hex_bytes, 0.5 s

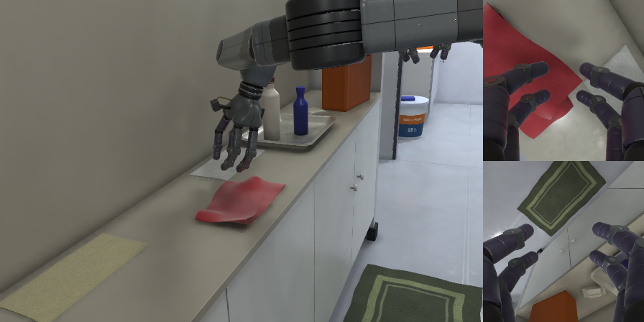R 547 196 1310, 0 100 0, -95 0 -31, 79, tips 22 -49 176, 22 49 176, -22 49 176, -22 -49 176. L -59 391 1028, -35 94 0, -37 -13 92, 41, tips 22 31 176, 22 -30 176, -22 -29 176, -22 30 176. Camera 1320, -2 36 93, 100 7 0

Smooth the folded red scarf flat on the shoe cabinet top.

80080080080080080078C8008008008008008008008008008008008007F088783D751770C74B65800800800800800800800800800800800800
